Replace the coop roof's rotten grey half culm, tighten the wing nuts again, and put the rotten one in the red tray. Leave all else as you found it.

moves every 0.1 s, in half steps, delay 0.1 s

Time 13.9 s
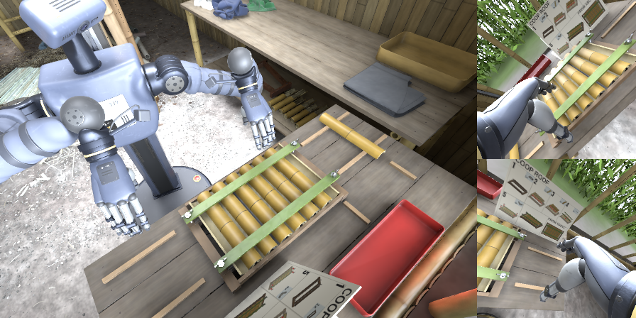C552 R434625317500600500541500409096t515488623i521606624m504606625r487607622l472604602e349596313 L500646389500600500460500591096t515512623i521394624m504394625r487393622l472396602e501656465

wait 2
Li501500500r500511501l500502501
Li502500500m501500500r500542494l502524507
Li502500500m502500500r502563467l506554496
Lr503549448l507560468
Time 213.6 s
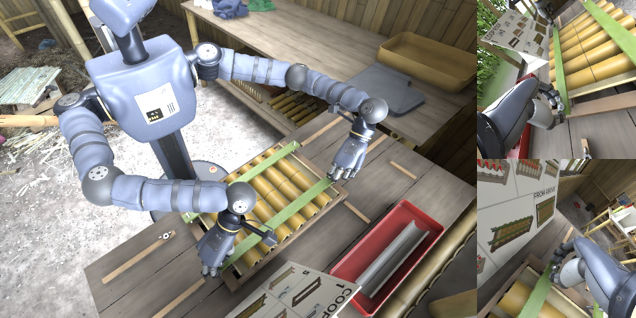C552 R477672297500600500431500427024t511527625i523566626m507567626r490540566l479538559e415618326 L566672366500600500558501581023t515473624i524434625m506434625r490459566l478461559e543637449

Rt513508498 Li500505499
R500498500500502500500t513508498m498492497 Lt494494498
Rt513508498
Rt514508498m499491497 Lt494493498
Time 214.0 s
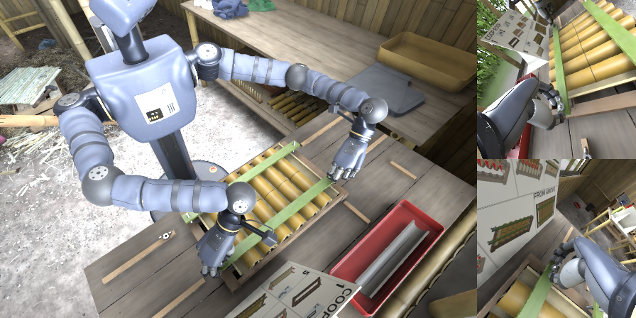C552 R477672297500600500432500427024t513527624i523566626m506567626r490540566l479538559e415618326 L566672366500600500558500581023t515473624i524434625m506434625r490459566l478461559e543637449

hold
R498498500500500500500t514509498 L498498502500498500500
R500498500500482500500t514509498 L498498502502480500500e501494524
R500498502500460500500t514509498 L500498502502458500500
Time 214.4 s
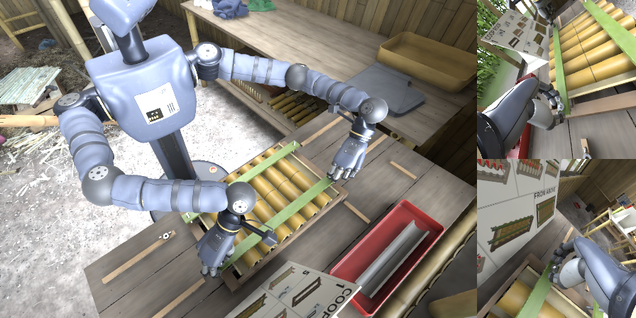C552 R477672297499600500432500426024t514527624i523566626m506566625r490540566l479538559e415618326 L566672366500600500558501582023t515472624i524434625m506434625r490459566l478461559e543637449

R502498502500448498500 L501498504500448498500i500505500
R502496500500448498500t510505498i500503500m499496498 L500496502498448498500t498495499
R502480500500466500500t508499498i500507499m499502498 L500484502498466500500
R497464503500484500500t505497499i500506500m500506499 L502470502500484500500t501501501i500499500m500497500
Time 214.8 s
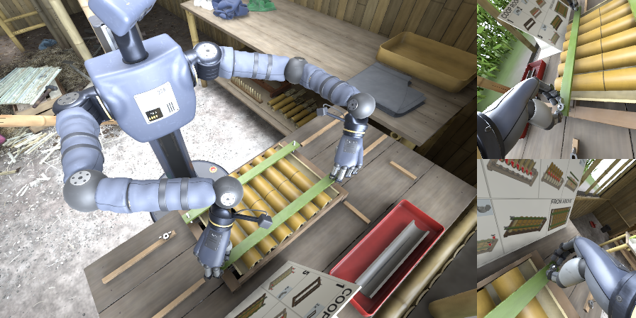C552 R476672297500600500464499407021t522529624i523568626m505562624r490540566l479538559e405615320 L566671366500600500523500597017t510468623i524438625m506434625r490459566l478461559e543636460

R469462517502480500500t502496499m500507500 L510466510500484500500t502508501i501492500m500493500
R434474535502464500500t494495501m501507502e409472467 L519472522500472500500t503511501i500490500
R405488550500448500500t490495501e373466465 L531484538500458500500t504509501
R387498560500438500500t491496501e352474472 L540496550500448500500i499496500
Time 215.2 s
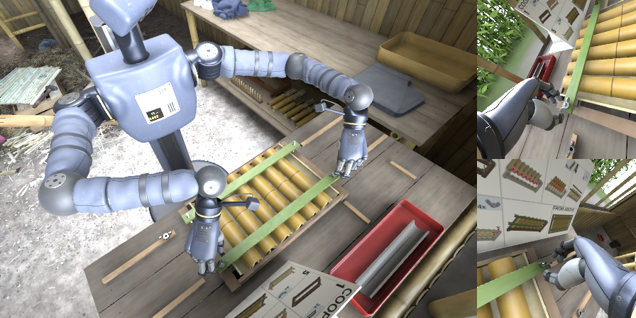C552 R468665302500600499484499401033t523524624i523573626m506571624r490540566l479538559e388609314 L570665370500600500506500600032t513476624i524430625m506428625r490459566l478461559e543633466

R380510566502436502500 L545514555500442500500
R381518564502434502500t498499500 L544528551500442498500
R388534560502436502500 L538542541500444498500
R398548556502438502500 L527550531500446500500
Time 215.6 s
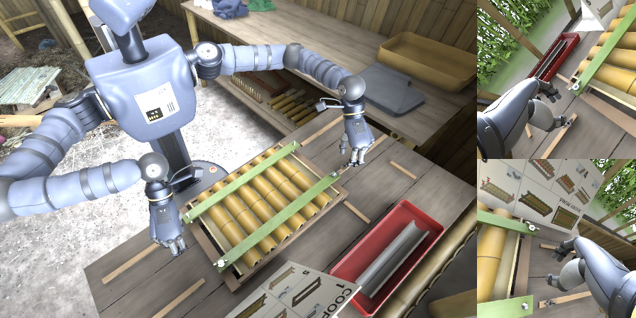C552 R446667314500600499526499403036t516521624i523573626m506572625r490540566l479538559e363609312 L578668380500600500470500595036t515479625i524427625m506428625r490459566l478461559e542631476

R427552539502450502500e389528527 L517546519500456500500
R458548524502464500500e427520523 L508536508500468500500
R484532510500480500500 L505522503500484500500
R495512503
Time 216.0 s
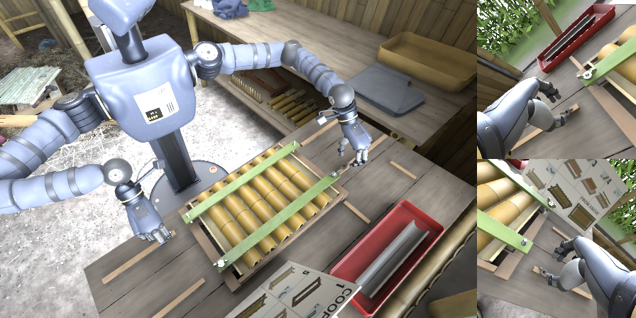C552 R429678323500600500561500421036t515521624i523573626m506572625r490540566l479538559e337616317 L582678384500600500439500579036t515479625i524427625m506428625r490459566l478461559e540632480

hold
hold
hold
L500500500
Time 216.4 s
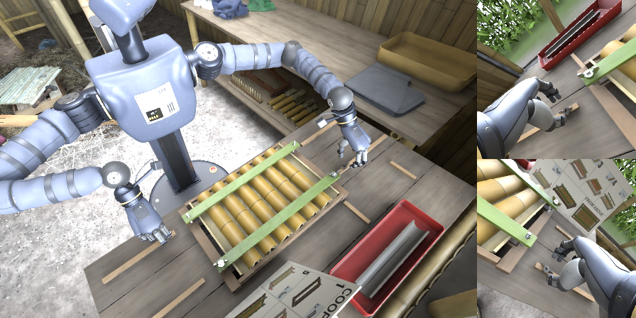C552 R429678323500600500562500421036t515521624i523573626m506572625r490540566l479538559e337616318 L582678384500600500439500579036t515479625i524427625m506428625r490459566l478461559e540632480

hold
L500500500500498500500
R500500500
hold
R500502500500502500500t500503500i500496500m500497500 L500502500500502500500t500496500i500504500m500504500
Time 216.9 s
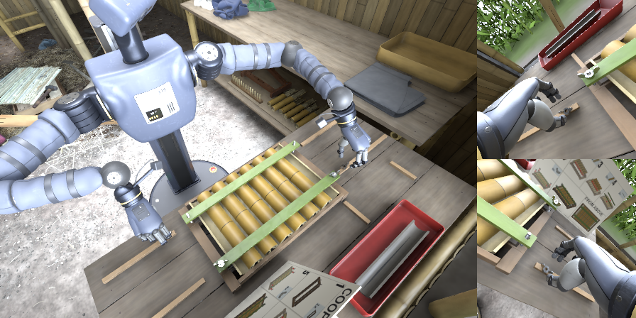C552 R429678323500600500562500421036t515521624i523573626m506572625r490540566l479538559e337616318 L582678384500600500438500579036t515479625i524427625m506428625r490459566l478461559e540632480

R500514500500510500500t500504500i500495500m500496500 L500512502500510500500t500493499i500502500m500502500
R500526500500518500500t500502500i500498500m500499500 L501526506502518500500t501483496i499507499m500507498r500500498l501500498
R500534502502520500500t500512497i500494498m500495498r500500498l500501499 L501534506502518500500t500496499i500502499m500502499r500501500l501500500
R500534502500518500500t500502500i500498500m500499500r500500499l500501500 L499536504500516500500t501491498i500506499m500506499r500500498l500500499
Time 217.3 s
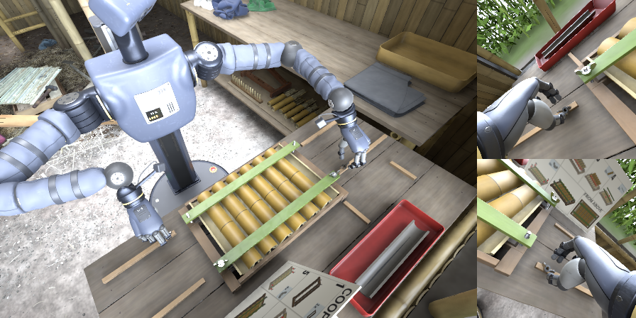C552 R429682323500600500554500416030t516524624i523569626m506569625r490540566l479539559e341618316 L582682385500600501446500584020t515467623i523433625m506433624r490459565l479461558e540632480

R500532500500512500500t501511498i499493499m500494499r500501498l500501499 L498530502498510500500t499508502i501499501m500499501r500500501l500500501
R500526500t499496502i500502501m500501502r500500501l500500501 L500526502500504500500
R498516500m500502501 L500516500
Li500499500
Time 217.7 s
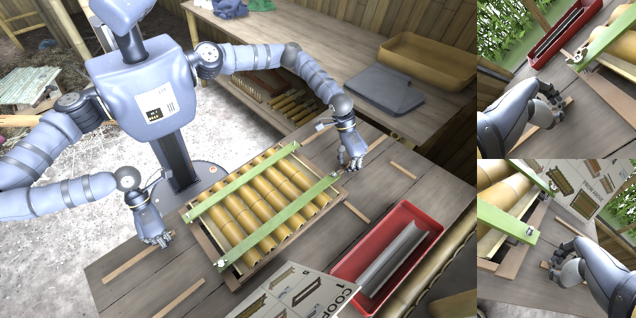C552 R429688323500600500548500412017t516532623i523564625m506565625r490540565l478539559e343621315 L582688385500600500451500587023t515472624i524433625m506433625r490460566l479461559e540634480

Rt500497500
hold
Rt500505500i500496500m500496500 Lt501496500i500504500m500503500
R500500500i500494500m500495500 Lt501494500i500505500m500505500
